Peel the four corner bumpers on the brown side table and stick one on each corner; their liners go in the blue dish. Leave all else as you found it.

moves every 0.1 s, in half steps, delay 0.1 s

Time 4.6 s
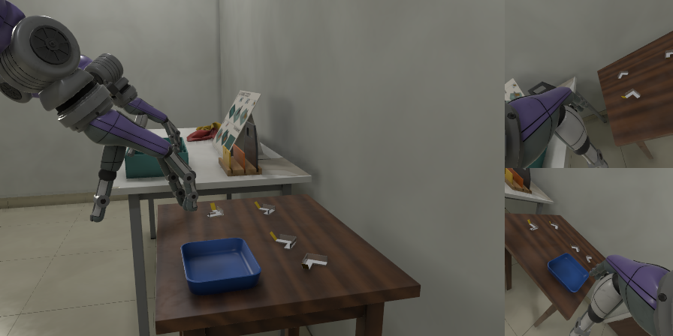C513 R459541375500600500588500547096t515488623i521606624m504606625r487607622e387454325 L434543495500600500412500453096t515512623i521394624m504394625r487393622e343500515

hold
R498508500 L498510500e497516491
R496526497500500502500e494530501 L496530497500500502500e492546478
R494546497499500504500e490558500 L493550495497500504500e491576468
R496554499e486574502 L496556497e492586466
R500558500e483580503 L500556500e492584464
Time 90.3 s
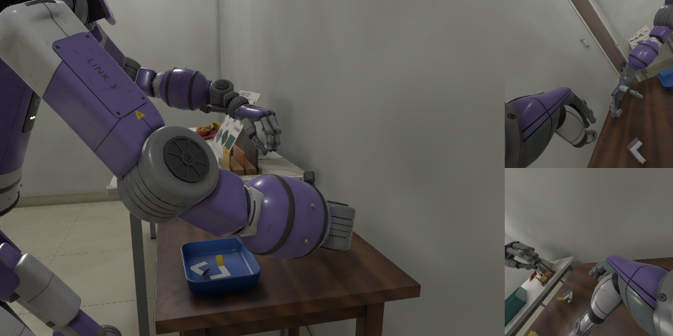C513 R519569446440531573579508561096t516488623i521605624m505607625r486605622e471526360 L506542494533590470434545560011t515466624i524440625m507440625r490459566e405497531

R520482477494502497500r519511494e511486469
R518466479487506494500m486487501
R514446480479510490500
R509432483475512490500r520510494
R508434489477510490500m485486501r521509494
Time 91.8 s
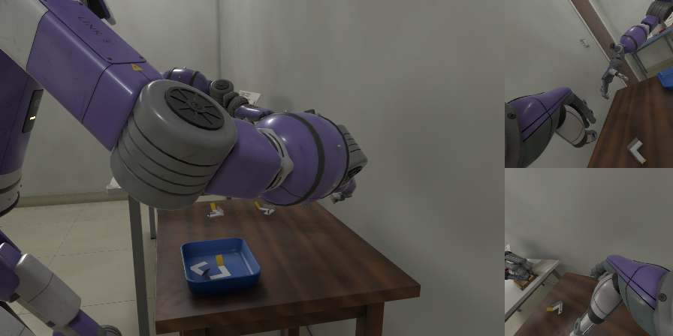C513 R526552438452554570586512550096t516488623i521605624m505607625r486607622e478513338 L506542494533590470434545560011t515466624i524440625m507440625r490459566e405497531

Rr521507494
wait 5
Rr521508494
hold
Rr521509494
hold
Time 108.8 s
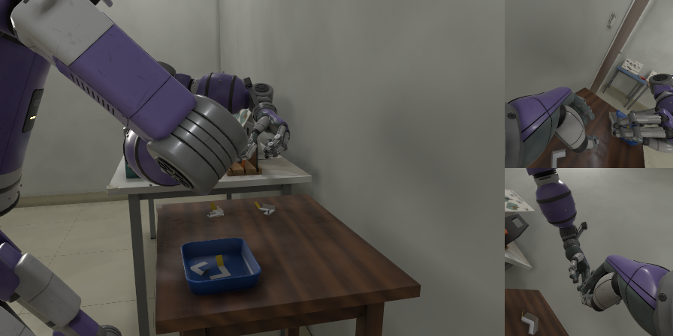C513 R489539459571561535541423550000t515540624i524553625m506553624r489543556e480518365 L501539474451554432416490553030t515476624i524431625m507431625r490459566e431501523

R492486476516478476500 L500494486484500534500
R492486476518478479500e513478460 L500494486482498533500
R492486476518476479500 L500494486482498533500
R492486474518476479500 L500494486484500534500
R494488475518476479500 L499494484484500534500
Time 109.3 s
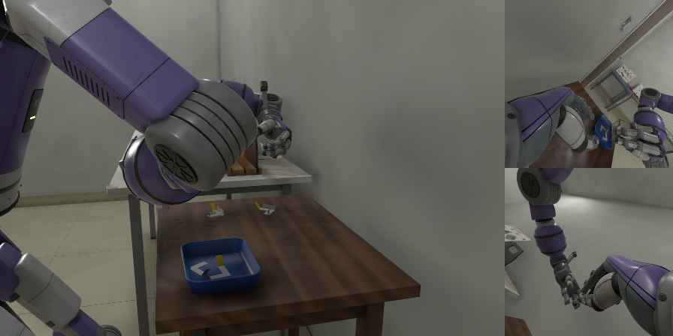C513 R486535453572538558513410542000t515540624i524553625m506553624r489543556e482513354 L500536470439525425421473555030t515476624i524431625m507431625r490459566e438504517

R494488475518476479500 L499494484484500534500
R494486477518478479500 L499494484484500534500e517506485
R494486479516478478500 L497492481484498534500e512508488
R496488479516480480500e503486484 L494492479484498532500e502512488
R497490481513482484500e495496481 L483490471485500528500e488516498
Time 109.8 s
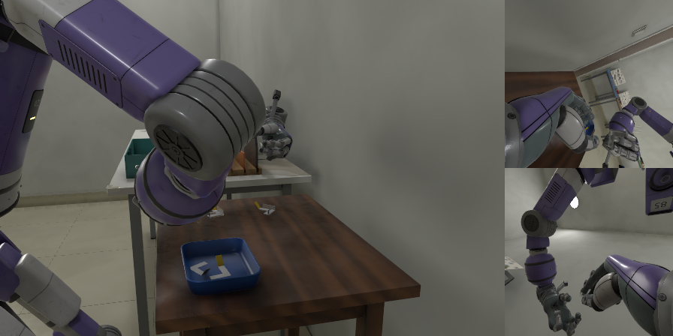C513 R484530448563513577487405527000t515540624i524553625m506553624r489543556e484508346 L500533465437494423431458560030t515476624i524431625m507431625r490459566e443506512

R496494487510486488500 L474490461488500524500e474516508
R497496493 L469490458
L470488460
L480494476
L493498493
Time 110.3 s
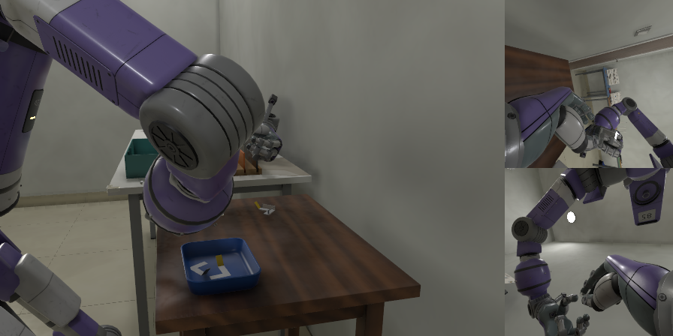C513 R483528446557504582478404520000t515540624i524553625m506553624r489543556e484507344 L493530455438480424437454563030t515476624i524431625m507431625r490459566e437509514

hold
hold
R500500500 L494494489494502501500
L488488478489502502500
L486486475489502502500
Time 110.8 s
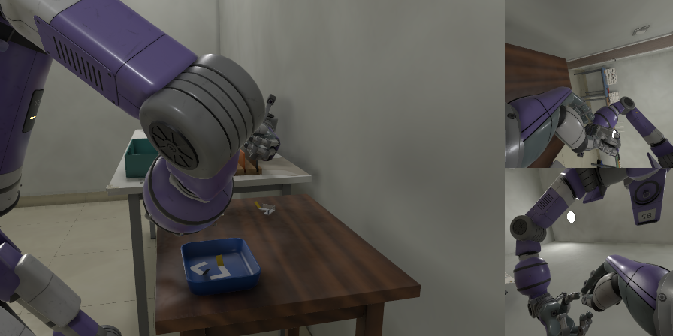C513 R483528446557504582479404520000t515540624i524553625m506553624r489543556e484507344 L492529454438478425438455565030t515476624i524431625m507431625r490459566e435510515

R500500500500500498500 L486486477491502503500
L487490480
L487494483
L492496490
hold
